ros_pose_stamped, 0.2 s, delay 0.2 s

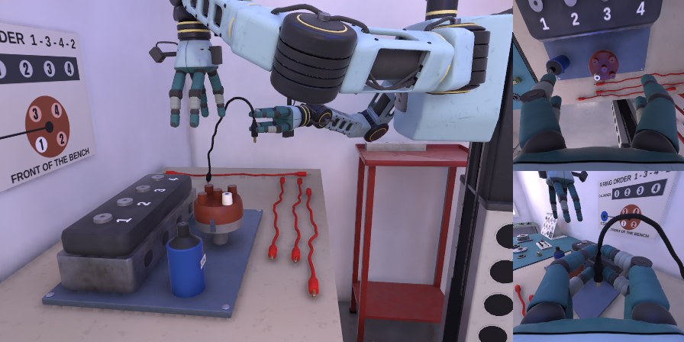R 460 28 238, 60 80 0, 80 -60 0, 3, tips 19 -8 132, 19 11 131, -19 12 130, -19 -13 130. L 505 269 285, 0 0 -100, 0 -100 0, 112, tips 19 66 131, 19 -66 131, -19 -66 131, -19 66 131. Base. Camera 218 891 366, 26 -92 -28, -96 -27 -2
right_pose: {position: {x: 0.4595, y: 0.0283, z: 0.2383}, orientation: {x: -0.633, y: -0.315, z: -0.633, w: 0.315}}
right_gripper: {position: 0.0026}
right_thumb: {thumb_x: 0.0186, thumb_y: -0.0081, thumb_z: 0.1318}
right_index: {index_x: 0.0186, index_y: 0.0107, index_z: 0.1313}
right_middle: {middle_x: -0.0186, middle_y: 0.0125, middle_z: 0.1305}
right_ring: {ring_x: -0.0186, ring_y: -0.0127, ring_z: 0.1302}
left_pose: {position: {x: 0.5045, y: 0.2690, z: 0.2855}, orientation: {x: 1.000, y: 0.000, z: -0.001, w: 0.001}}
left_gripper: {position: 0.1117}
left_thumb: {thumb_x: 0.0186, thumb_y: 0.0661, thumb_z: 0.1310}
left_index: {index_x: 0.0186, index_y: -0.0661, index_z: 0.1310}
left_middle: {middle_x: -0.0186, middle_y: -0.0661, middle_z: 0.1310}
left_ring: {ring_x: -0.0186, ring_y: 0.0662, ring_z: 0.1310}
base: {forward: 0.0000, left: 0.0000, turn_left: 0.000}

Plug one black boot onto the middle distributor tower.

right_pose: {position: {x: 0.4593, y: 0.0281, z: 0.2386}, orientation: {x: -0.632, y: -0.315, z: -0.634, w: 0.315}}
right_gripper: {position: 0.0000}
right_thumb: {thumb_x: 0.0185, thumb_y: 0.0190, thumb_z: 0.1148}
right_index: {index_x: 0.0186, index_y: -0.0274, index_z: 0.1039}
right_middle: {middle_x: -0.0186, middle_y: -0.0231, middle_z: 0.1067}
right_ring: {ring_x: -0.0186, ring_y: 0.0225, ring_z: 0.1068}
left_pose: {position: {x: 0.5039, y: 0.2687, z: 0.2858}, orientation: {x: 1.000, y: 0.000, z: -0.001, w: 0.000}}
base: {forward: 0.0017, left: 0.0141, turn_left: 0.001}
